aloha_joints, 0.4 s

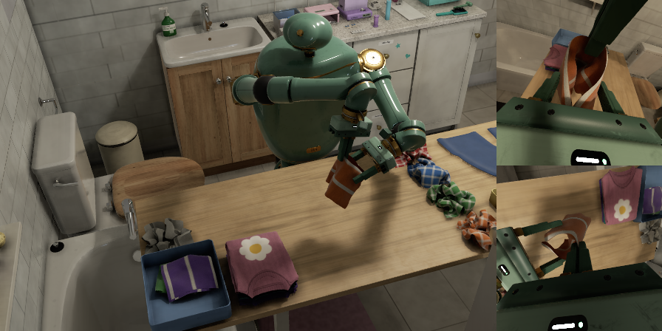R joints 131 3 -100 56 154 -135 96, 591 -75 323, 12 -25 -96, 4 -97 26, 2. L joints 72 5 -25 78 113 -98 -10, 596 -47 262, 3 -92 -39, -100 -4 0, 70. Torso joints 238. Base. Camera 1690 -587 1243, -77 16 -62, 26 96 -7
[1.249, 0.081, -0.443, 1.367, 1.966, -1.719, -0.173, 0.64, 2.289, 0.060, -1.748, 0.982, 2.685, -2.356, 1.682, 0.02, 0.238, 0.000, 0.000, 0.000]

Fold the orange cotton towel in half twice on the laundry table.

[1.237, 0.093, -0.445, 1.400, 1.969, -1.718, -0.156, 0.56, 2.280, 0.119, -1.704, 1.067, 2.616, -2.284, 1.675, 0.04, 0.238, 0.000, 0.000, 0.000]
